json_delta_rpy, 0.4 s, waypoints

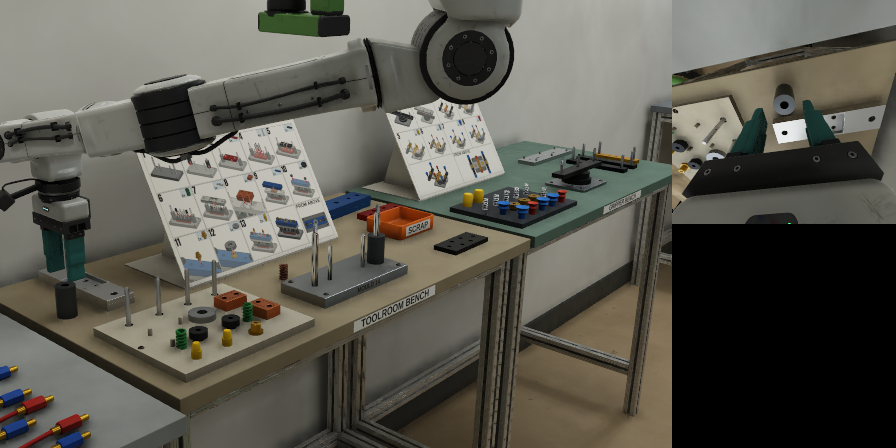R 937 210 84, 0 -1 -100, 100 -1 0, 52. Base. Camera -243 898 570, 62 -72 -30, -75 -66 2

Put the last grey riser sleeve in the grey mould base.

{"arm": {"position": {"x": 1.9, "y": 2.8, "z": -25.4}, "rotation": {"roll": 0.3, "pitch": -0.4, "yaw": 0.1}}, "base": {"forward": 0.1, "left": 0.2, "turn_left": 0.0}}
